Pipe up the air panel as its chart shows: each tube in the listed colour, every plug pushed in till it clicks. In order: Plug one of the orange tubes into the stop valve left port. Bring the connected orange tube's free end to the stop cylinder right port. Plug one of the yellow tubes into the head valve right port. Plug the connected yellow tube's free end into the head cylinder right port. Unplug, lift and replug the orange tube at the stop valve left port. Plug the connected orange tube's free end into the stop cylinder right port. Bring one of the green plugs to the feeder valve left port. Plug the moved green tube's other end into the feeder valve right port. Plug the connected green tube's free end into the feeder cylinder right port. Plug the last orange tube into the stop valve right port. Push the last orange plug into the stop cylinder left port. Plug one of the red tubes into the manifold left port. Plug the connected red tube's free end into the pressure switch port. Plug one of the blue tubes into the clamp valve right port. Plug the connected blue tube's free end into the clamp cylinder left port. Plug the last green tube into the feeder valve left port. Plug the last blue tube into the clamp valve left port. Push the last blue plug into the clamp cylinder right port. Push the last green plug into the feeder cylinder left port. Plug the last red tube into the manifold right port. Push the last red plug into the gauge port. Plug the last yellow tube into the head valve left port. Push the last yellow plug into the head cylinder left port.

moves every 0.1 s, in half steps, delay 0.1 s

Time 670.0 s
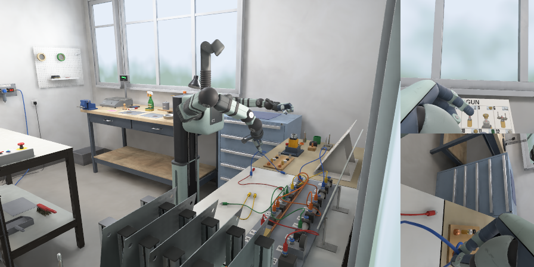C515 R577623608539592502492501600000t513534605i514542605m505538552r492536547e507541561 L642582694505541409412545516016t513481604i513440605m505464562r492467556e560578782

R479576431499492512500
R483574429499494512500
R485574428499494512500
R485572431500494510500
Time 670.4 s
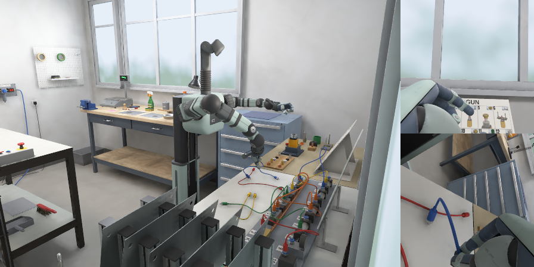C515 R573640593531595504487500599000t513534605i514542605m505538552r492536547e509549559 L642582694505541409412545516016t513481604i513440605m505464562r492467556e560578782

R487562437500494507500
R489550449
R492534464
R494522475
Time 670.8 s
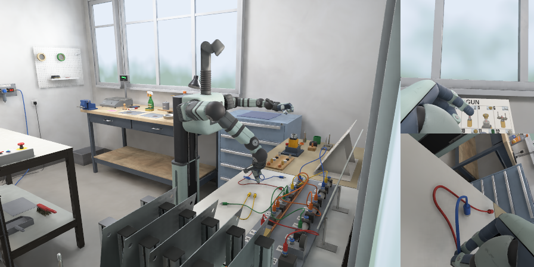C515 R571653580526596505483500599000t513534605i514542605m505538552r492536547e514557560 L642582694505541409412545516016t513481604i513440605m505464562r492467556e560578782

R494510488
hold
hold
hold
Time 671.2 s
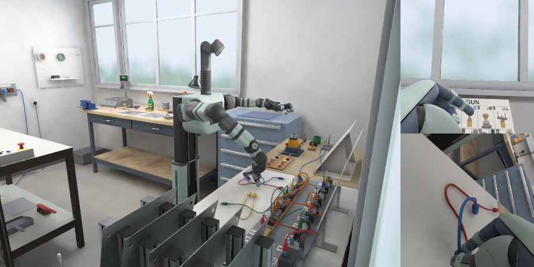C515 R570655578526596505483500599000t513534605i514542605m505538552r492536547e515559559 L642582694505541409412545516016t513481604i513440605m505464562r492467556e560578782

hold
hold
hold
Rt501515494i502487494m500499502r500500501
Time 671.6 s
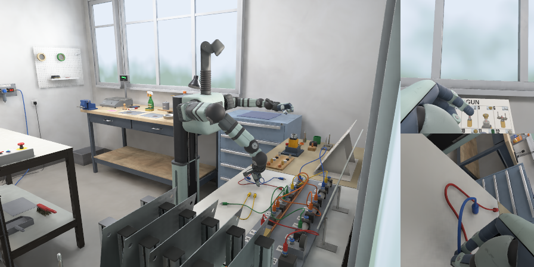C515 R570655578526596504483500599000t513534605i514542605m505538552r492536547e514559559 L642582694505541409412545516016t513481604i513440605m505464562r492467556e560578782

Rt500500498i500502499m500499505r500499504
Rt499487499i497515500m500498507r500498507
Rt499483500i496519501m500499507r500500505
Rt500484500i496516500m500500505r500499504
